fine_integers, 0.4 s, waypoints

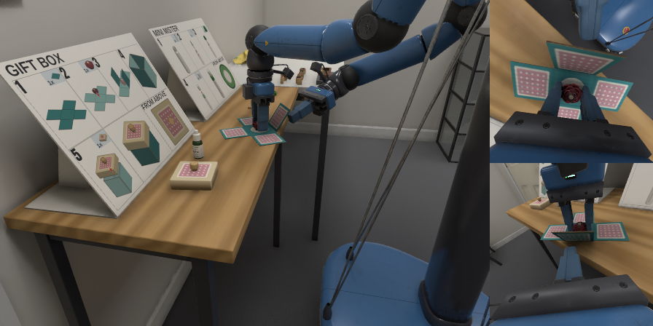R 370 -88 26, 65 66 -37, 71 -70 0, 0. L 458 -39 18, 0 0 -100, -50 87 0, 37. Base. Camera 276 847 354, 22 -86 -45, -97 -24 -2
37034,-8798,2647,-21192,-8818,-14282,0,45767,-3902,1767,-8096,30302,43,3672,0,0,0

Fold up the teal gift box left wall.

37139,-8731,2773,-21192,-8815,-14277,0,45781,-3905,1690,-8095,30306,47,8217,9,0,-2
